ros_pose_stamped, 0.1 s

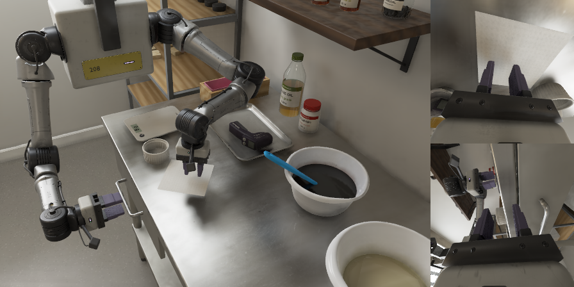R 523 -139 -1, 0 100 -3, 0 -3 -100, 38. L 521 109 37, 0 0 -100, -62 -78 0, 31. Base. Camera 1327 -242 790, -71 38 -60, 46 89 1
right_pose: {position: {x: 0.5231, y: -0.1394, z: -0.0012}, orientation: {x: -0.718, y: -0.001, z: 0.000, w: 0.696}}
right_gripper: {position: 0.0384}
left_pose: {position: {x: 0.5211, y: 0.1093, z: 0.0367}, orientation: {x: -0.944, y: 0.330, z: 0.002, w: 0.001}}
left_gripper: {position: 0.0308}
base: {forward: 0.0000, left: 0.0000, turn_left: 0.000}

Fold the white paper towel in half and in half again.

right_pose: {position: {x: 0.5228, y: -0.1393, z: -0.0010}, orientation: {x: -0.719, y: -0.001, z: 0.001, w: 0.695}}
left_pose: {position: {x: 0.5220, y: 0.1086, z: 0.0182}, orientation: {x: -0.944, y: 0.330, z: -0.001, w: 0.001}}
base: {forward: 0.0001, left: 0.0000, turn_left: 0.000}
